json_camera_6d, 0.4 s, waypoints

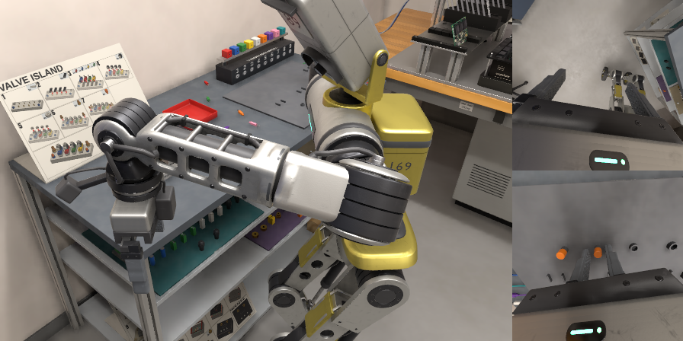R 258 -324 1771, -1 81 58, -47 51 -72, 28. L -155 120 666, -1 81 59, 0 -59 81, 110. Base. Camera 805, 1 -81 -59
{"right": {"position": [0.258, -0.324, 1.771], "rotation": [0.883, 0.282, -0.376, -0.470, 0.512, -0.719], "gripper": 0.028}, "left": {"position": [-0.155, 0.120, 0.666], "rotation": [-1.000, -0.005, -0.004, 0.000, -0.586, 0.811], "gripper": 0.110}, "base": [0.000, 0.000, 0.000]}

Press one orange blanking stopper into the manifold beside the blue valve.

{"right": {"position": [0.258, -0.328, 1.768], "rotation": [0.878, 0.287, -0.382, -0.478, 0.510, -0.715], "gripper": 0.009}, "left": {"position": [-0.155, 0.120, 0.666], "rotation": [-1.000, -0.005, -0.004, 0.000, -0.586, 0.811], "gripper": 0.110}, "base": [0.000, 0.000, 0.000]}
